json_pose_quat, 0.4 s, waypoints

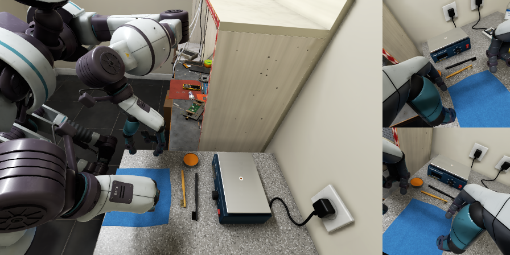R 489 -475 210, -15 22 -96, 99 4 -15, 29, tips 21 23 153, 22 92 155, 8 54 93. L 493 -323 213, -12 -21 -97, -99 -3 13, 30, tips 21 -23 153, 22 -92 155, 9 -54 93. Camera 590 -658 647, 7 71 -70, 100 -3 8
{"right": {"position": [0.489, -0.475, 0.210], "rotation": [0.133, -0.691, -0.710, -0.025], "gripper": 0.029, "thumb": [0.021, 0.023, 0.153], "index": [0.022, 0.092, 0.155], "middle": [0.008, 0.054, 0.093]}, "left": {"position": [0.493, -0.323, 0.213], "rotation": [0.117, 0.717, -0.687, 0.027], "gripper": 0.030, "thumb": [0.021, -0.023, 0.153], "index": [0.022, -0.092, 0.155], "middle": [0.009, -0.054, 0.093]}}

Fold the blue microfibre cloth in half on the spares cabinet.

{"right": {"position": [0.488, -0.474, 0.210], "rotation": [0.133, -0.691, -0.710, -0.026], "thumb": [0.022, 0.024, 0.154], "index": [0.022, 0.092, 0.154], "middle": [0.009, 0.054, 0.093]}, "left": {"position": [0.489, -0.340, 0.214], "rotation": [0.121, 0.718, -0.685, 0.032], "gripper": 0.029, "index": [0.021, -0.092, 0.155]}}
